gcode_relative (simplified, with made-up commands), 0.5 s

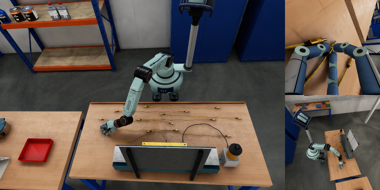R 503 -494 17, -2 -84 -55, -87 -25 42, 9, tips 0 -13 145, 9 5 144, -12 8 146. Base. Camera 1204 -18 1310, -62 -11 -78, -6 99 -10

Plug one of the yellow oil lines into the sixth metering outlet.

G91 G1 X0.5 Y0.3 Z7.8 A0.0 B0.0 C0.0 S0.0
M100 (middle) -1.5 -0.2 -0.2
